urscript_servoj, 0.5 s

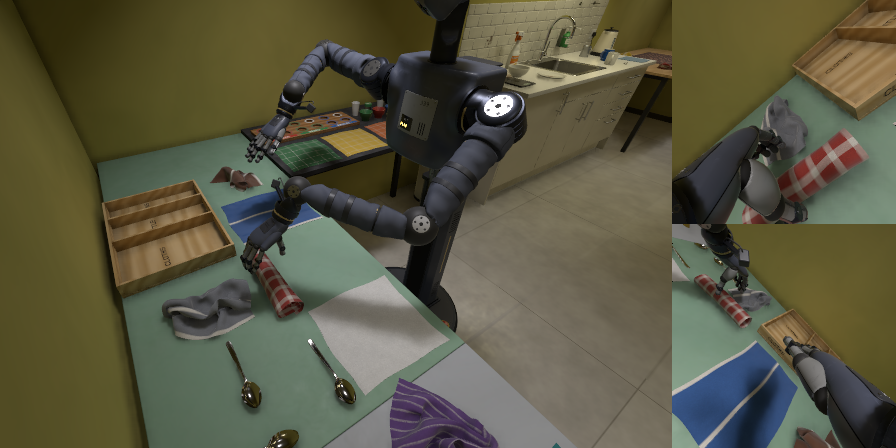R joints 45 97 -58 134 62 -46 38, 410 -342 211, 1 0 -100, 98 22 1, 28, tips 56 104 74, 26 141 100, 4 153 102, -18 147 96, -39 123 85. L joints 50 6 -58 76 16 -77 52, 626 -17 93, -1 0 -100, -100 5 0, 84, tips 15 2 124, 21 -96 125, 4 -96 125, -12 -97 121, -27 -96 106. Torso joints 749. Base. Camera 860 634 732, -47 -64 -61, -82 58 2
servoj([0.7871, 1.6914, -1.0050, 2.3380, 1.0900, -0.7946, 0.6581]) # right
rq_move(180) # right
set_thumb([0.056, 0.104, 0.074]) # right
set_index([0.026, 0.141, 0.100]) # right
set_middle([0.004, 0.153, 0.102]) # right
set_ring([-0.018, 0.147, 0.096]) # right
set_little([-0.039, 0.123, 0.085]) # right
servoj([0.8797, 0.1108, -1.0207, 1.3282, 0.2872, -1.3415, 0.9032]) # left
rq_move(33) # left
set_thumb([0.015, 0.002, 0.124]) # left
set_index([0.021, -0.096, 0.125]) # left
set_middle([0.004, -0.096, 0.125]) # left
set_ring([-0.012, -0.097, 0.121]) # left
set_little([-0.027, -0.096, 0.106]) # left
set_torso([0.749])
set_base([0.000, 0.000, 0.0000])

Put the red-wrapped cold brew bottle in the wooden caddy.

servoj([0.7875, 1.6942, -1.0037, 2.3386, 1.0944, -0.7943, 0.6559]) # right
rq_move(179) # right
set_thumb([0.056, 0.103, 0.074]) # right
set_index([0.027, 0.144, 0.096]) # right
servoj([0.8750, 0.1001, -1.0242, 1.3078, 0.2737, -1.3322, 0.9140]) # left
set_little([-0.028, -0.098, 0.106]) # left
set_base([0.000, 0.000, -0.0003])
